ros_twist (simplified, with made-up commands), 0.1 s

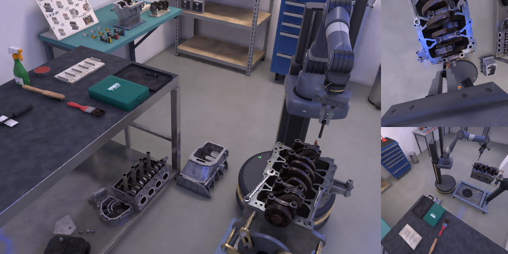R 599 -52 1120, 0 0 -100, -33 -94 0, 13. Base. Camera 1714 -376 1864, -80 -10 -60, -14 99 2

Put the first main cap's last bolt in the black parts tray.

twist: {linear: {x: 0.019, y: -0.223, z: 0.025}, angular: {x: -0.04, y: -0.21, z: -0.38}}
gripper: {position: 0.000}
cmd_vel: {linear: {x: 0.000, y: 0.000}, angular: {z: 0.00}}
